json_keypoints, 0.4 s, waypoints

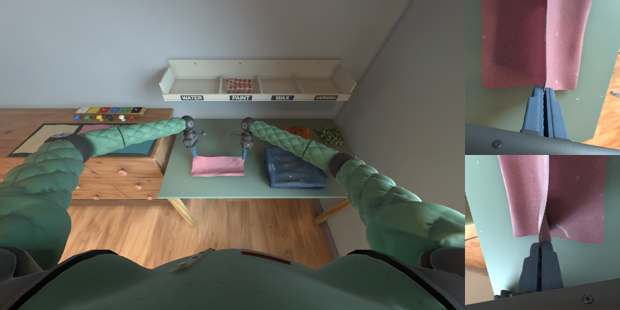R 728 -70 835, -46 11 -88, 89 10 -45, 2. L 739 242 836, -45 -10 -89, -89 9 44, 2. Base. Head 0 52. Camera 143 2 1620, 61 0 -79, 0 -100 0
{"right": {"points": [782.7, -82.6, 940.8, 718.1, -70.6, 839.7, 737.5, -68.5, 830.0]}, "left": {"points": [793.5, 254.6, 942.6, 729.6, 243.2, 841.1, 749.0, 241.2, 831.5]}, "base": [0.0, 0.0, 0.000], "head": [0.000, 0.906]}

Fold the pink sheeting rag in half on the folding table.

{"right": {"points": [800.1, -82.4, 921.8, 731.3, -70.6, 823.7, 748.6, -68.7, 813.8]}, "left": {"points": [812.7, 253.9, 922.5, 744.2, 242.5, 824.1, 761.7, 240.7, 814.2]}, "base": [0.1, -0.1, 0.000]}
